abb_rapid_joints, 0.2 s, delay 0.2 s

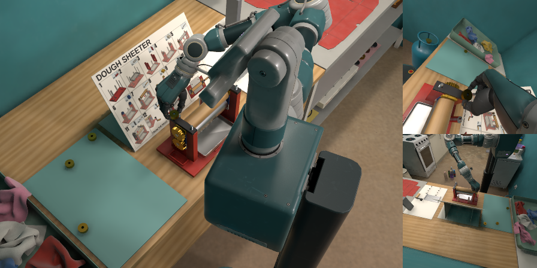R joints 76 89 -101 115 112 -41 -56, 389 -289 194, 0 0 -100, 44 90 0, 14, tips 16 27 124, 15 67 126, 6 45 70, -10 42 62, -22 41 56. Torso joints 843. Base. Camera -39 460 1220, 25 -55 -80, -91 -41 0
MoveAbsJ [76.4,89.1,-100.9,114.6,111.6,-41.2,-55.8], vmax, fine, tool0;
g_MoveTo 14.0;
Set_thumb [15.8,27.2,124.5];
Set_index [15.2,67.1,125.7];
Set_middle [6.5,45.3,69.5];
Set_ring [-10.1,41.7,62.4];
Set_little [-21.8,40.6,56.3];
Set_torso [843.1];
Set_base [0.0,0.0,0.0];

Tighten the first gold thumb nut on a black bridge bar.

MoveAbsJ [76.5,89.2,-100.9,114.7,111.4,-41.2,-55.6], vmax, fine, tool0;
g_MoveTo 15.9;
Set_thumb [3.2,27.1,124.5];
Set_index [27.0,67.4,125.6];
Set_middle [6.5,45.3,69.6];
Set_ring [-10.1,41.7,62.0];
Set_little [-21.6,40.6,56.4];
Set_base [0.0,-0.2,0.0];
